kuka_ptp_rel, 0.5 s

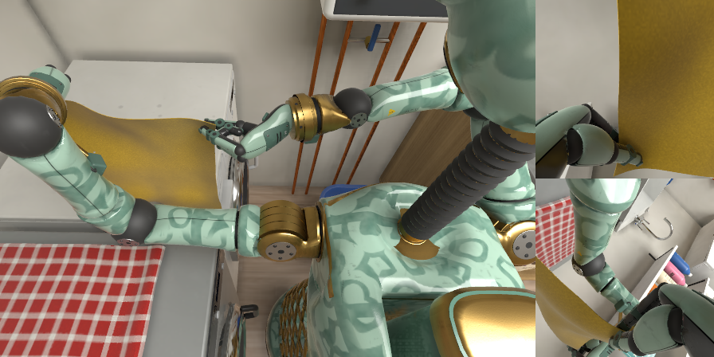R joints 136 -12 97 91 141 -2 85, 167 298 1145, 40 92 -6, -92 40 0, 0, tips 11 34 105, 14 45 106, 5 38 53. L joints 165 90 107 90 -125 -113 -51, 203 551 1146, 24 72 -65, -96 9 -25, 0, tips 16 -37 105, 14 -44 106, 5 -38 53. Torso joints 573. Camera -115 217 1439, 56 -1 -83, 1 -100 2

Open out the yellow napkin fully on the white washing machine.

R: PTP_REL {A1 -8.76, A2 1.75, A3 -5.14, A4 0.36, A5 -19.33, A6 0.24, A7 16.28}
R: GRIP(0.1)
L: PTP_REL {A1 -14.73, A2 5.59, A3 -0.34, A4 3.81, A5 6.45, A6 9.93, A7 8.72}
SET_torso({t1 1.4})
